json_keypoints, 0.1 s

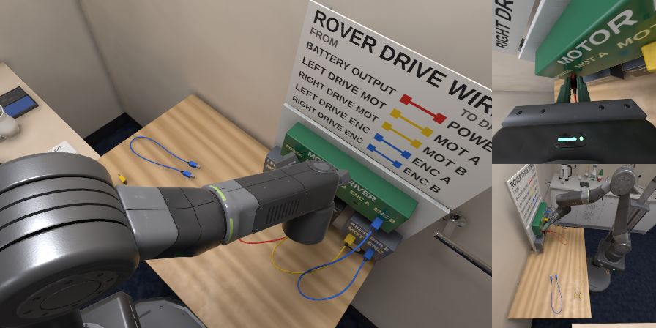R 203 -603 252, 73 -44 -53, -66 -24 -71, 12. Camera -67 -296 843, 45 -30 -84, -47 -88 6
{"arm": {"points": [116.2, -550.4, 315.5, 213.7, -599.3, 263.0, 192.7, -606.9, 240.6]}}

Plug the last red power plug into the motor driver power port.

{"arm": {"points": [115.3, -549.3, 316.0, 217.8, -596.3, 268.8, 186.7, -607.5, 235.6]}}
